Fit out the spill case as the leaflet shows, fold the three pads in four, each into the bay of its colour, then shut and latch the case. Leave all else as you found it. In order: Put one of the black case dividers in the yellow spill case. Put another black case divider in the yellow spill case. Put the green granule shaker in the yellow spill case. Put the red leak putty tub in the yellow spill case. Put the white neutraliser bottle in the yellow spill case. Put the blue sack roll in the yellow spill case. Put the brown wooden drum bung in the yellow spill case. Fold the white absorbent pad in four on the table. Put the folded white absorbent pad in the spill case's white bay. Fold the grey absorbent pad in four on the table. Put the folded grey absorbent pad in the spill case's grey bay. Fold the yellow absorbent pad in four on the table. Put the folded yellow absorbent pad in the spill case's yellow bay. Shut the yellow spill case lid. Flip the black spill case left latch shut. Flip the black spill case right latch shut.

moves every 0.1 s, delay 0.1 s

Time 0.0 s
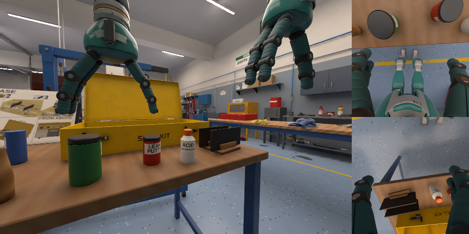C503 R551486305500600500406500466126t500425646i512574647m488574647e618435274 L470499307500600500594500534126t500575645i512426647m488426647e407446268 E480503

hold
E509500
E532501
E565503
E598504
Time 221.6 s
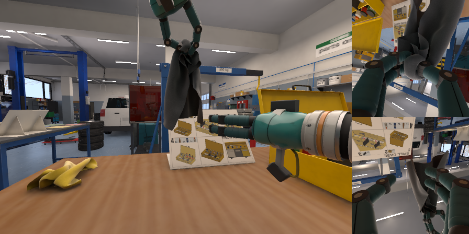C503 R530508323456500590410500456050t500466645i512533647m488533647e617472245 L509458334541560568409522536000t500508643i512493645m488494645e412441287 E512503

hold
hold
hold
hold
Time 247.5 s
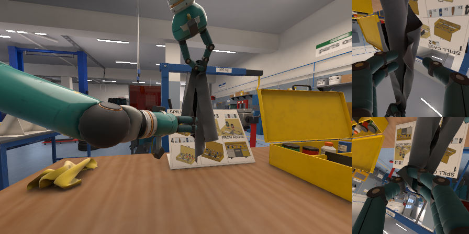C503 R520465346542567562410538520000t500493645i512502646m488503647e556445269 L508510345561507579421500561042t500530646i512471646m488471647e402480292 E512503

hold
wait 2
Lt500495500i500504501m500505500
hold
Lt500495500i500504500m500505500
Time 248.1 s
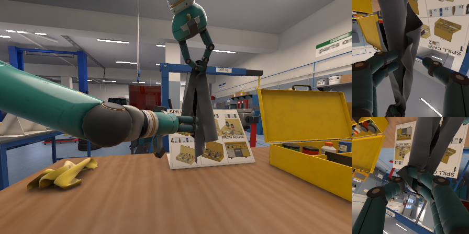C503 R520465346542567562410538520000t500493645i512502646m488503647e556445269 L508511345561507579421500561040t500529646i512472646m488472647e403480292 E512503

Lt500495500i500505500m500505500
Lt500495500i500505500m500505500
Lt500495500i500505500m500505500
Lt500495500i500505500m500505500
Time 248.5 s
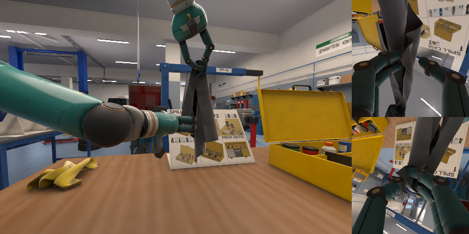C503 R520465346542567562410538520000t500493645i512502646m488503647e556445269 L508511345561507579421500561027t500522646i512477647m488478647e403480292 E512503

Lt500495500i500505500m500505500
Lt500495500i500505500m500505500
Lt500495500i500505500m500505500
Lt500495500i500505500m500505500
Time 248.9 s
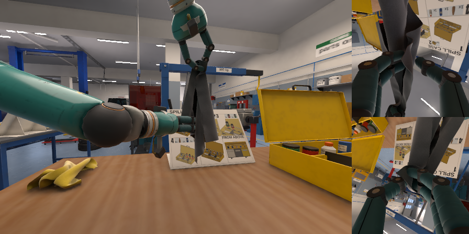C503 R520465346542567562410538520000t500493645i512502646m488503647e556445269 L508511345561507579421500561015t500516646i512483647m488484647e403480292 E512503

Lt500495500i500505500m500505500
Lt500495500i500505500m500505500
Lt500495500i500506500m500505500
Lt500495500i500506500m500506500
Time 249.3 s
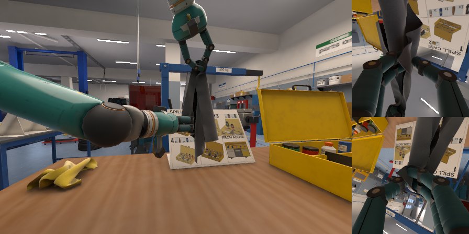C503 R520465346542567562410538520000t500493645i512502646m488503647e556445269 L508511345561507579421500561004t500510646i512489647m488490647e403480292 E512503

Lt500495500i500506500m500506500
Lt500495500i500506500m500506500
Lt500494499i500507499m500507499
Lt500492496i500507497m500507497
